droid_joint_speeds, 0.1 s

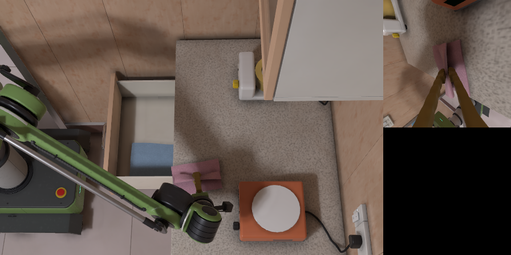R joints 27 57 115 40 113 -26, 859 -240 404, -10 70 -70, 10 -70 -71, 4. Torso joints 172. Camera 914 -723 1923, -4 40 -92, 100 1 -4

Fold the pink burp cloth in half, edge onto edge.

[0.00, 0.00, 0.00, 0.00, 0.00, 0.00, 1.00, 0.000]
